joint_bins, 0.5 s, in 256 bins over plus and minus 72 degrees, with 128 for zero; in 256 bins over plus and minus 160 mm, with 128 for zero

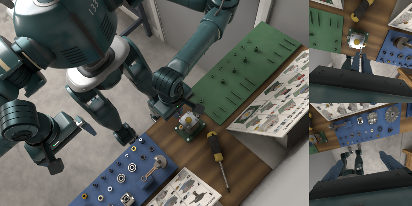R joints 95 57 -65 121 -71 113 -111, 348 -229 298, 0 0 -100, 0 -100 0, 110. L joints 79 24 -79 104 -98 99 78, 418 51 138, 0 0 -100, 1 -100 0, 8. Torso joints 479. Base. Camera 692 -94 888, -42 14 -89, 66 72 -20

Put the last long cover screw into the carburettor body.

128 128 128 128 128 128 128 255 127 128 127 128 127 127 128 0 128 128 128 128
